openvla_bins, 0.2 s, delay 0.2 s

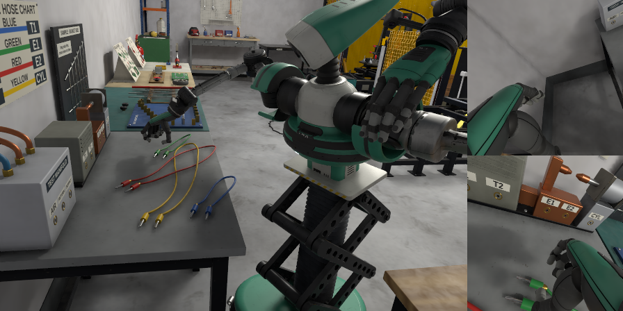R -302 -45 1337, -12 98 14, -98 -14 17, 28, tips 16 17 108, 16 75 108, 6 44 75, -10 40 66, -21 39 59. L 261 -49 579, -5 93 38, 81 -18 56, 96, tips 15 12 123, 21 -106 124, 4 -106 125, -13 -107 122, -28 -104 102. Base. Camera 520, 5 -93 -38

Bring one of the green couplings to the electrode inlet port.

128 129 128 129 126 126 48 128 127 128 128 126 128 128 128 128 128 128 128 128 128 128 128 128 128 128 128 128 255 128 128 128 128 128 128 128 128 128 128 128 128 128 128 128 128 128 128
